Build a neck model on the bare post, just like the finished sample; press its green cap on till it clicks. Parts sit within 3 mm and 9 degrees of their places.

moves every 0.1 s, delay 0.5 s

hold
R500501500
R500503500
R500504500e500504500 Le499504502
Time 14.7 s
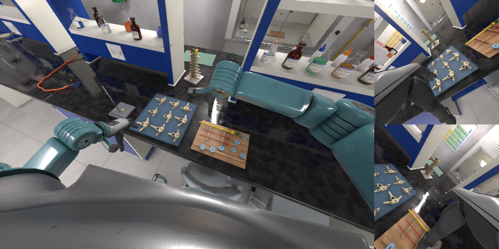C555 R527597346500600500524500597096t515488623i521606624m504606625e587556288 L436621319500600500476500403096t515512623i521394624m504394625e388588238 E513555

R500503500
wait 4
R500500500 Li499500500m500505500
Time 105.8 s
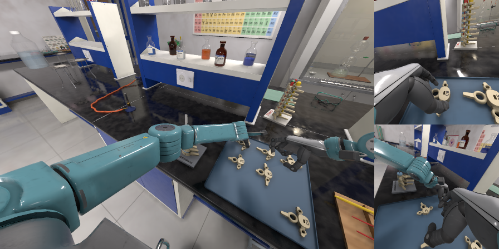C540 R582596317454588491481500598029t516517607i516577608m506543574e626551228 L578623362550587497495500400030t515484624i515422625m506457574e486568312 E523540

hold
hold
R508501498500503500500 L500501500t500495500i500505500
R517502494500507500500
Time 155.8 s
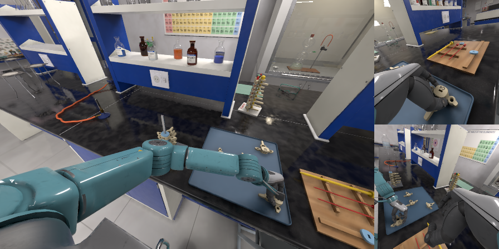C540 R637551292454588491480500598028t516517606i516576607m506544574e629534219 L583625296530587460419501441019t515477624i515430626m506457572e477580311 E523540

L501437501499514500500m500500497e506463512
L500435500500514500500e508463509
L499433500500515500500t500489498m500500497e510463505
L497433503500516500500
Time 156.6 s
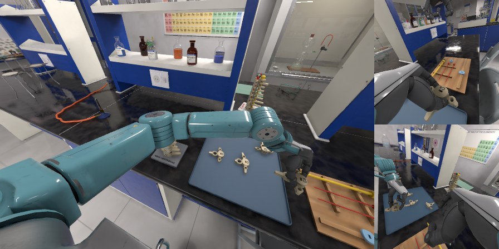C540 R637550292454588491480500598028t516517606i516576607m506544574e629533219 L583582296519587454407501464019t515477625i515431625m506457565e480556319 E523540

L444481523500518501500
L440492525500516501500e465501514
L437499525499515501500
L436501525499515501500
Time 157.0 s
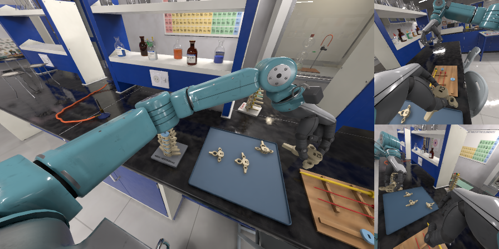C540 R637551292454588491480500598028t516517606i516576607m506544574e629533219 L573558300506587451401501490019t515477625i516431625m506456563e479545321 E523540

L436501524500515501500
L436501523500515501500
L436501523500515501500
L437502523500514502500t502488498m500499500e465495502
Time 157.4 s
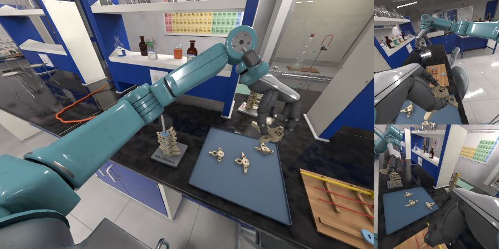C540 R637550292454588491480500598028t516517606i516576607m506544574e629533219 L548552310494587451401501514019t515477625i516431625m506456563e465545327 E523540

L437502524500514502500e461483501
L436501524500515502500e462478499
L437502522500514502500e465480497
L442503520500513502500e469479495
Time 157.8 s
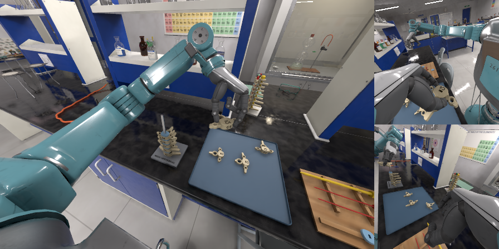C540 R637550292454588491480500598028t516517606i516576607m506544574e629533219 L520551320484587454406502535019t515477625i516431625m506456563e451548329 E523540

L455503516500510502500e474474493
L468502512500507501500e484472495
L480502508500504501500e489479495
L489501505500502501500e495486497
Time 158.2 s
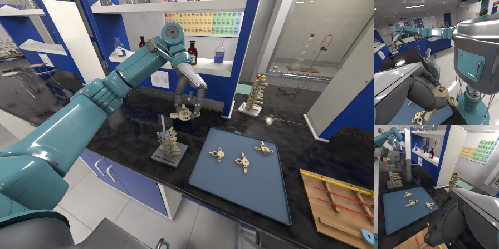C540 R637551292454588491480500598028t516517606i516576607m506544574e629534219 L493552330474587458416501554019t515477625i516430625m506455563e435540329 E523540

L495501503500501501500
hold
hold
hold
